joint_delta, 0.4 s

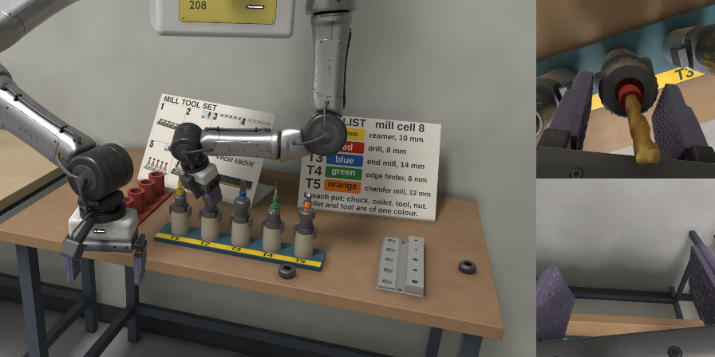R joints 56 46 -89 92 64 -67 66, 482 -271 240, 1 0 -100, -25 -97 0, 94. L joints 13 5 -107 96 30 -103 52, -11 -19 140, -22 34 -92, 84 54 0, 50. Torso joints 702. Base. Camera 1295 -259 736, -89 27 -38, 27 96 6

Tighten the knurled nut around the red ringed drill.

R500500500501500500501500 L383616694579463619810500 B500500500
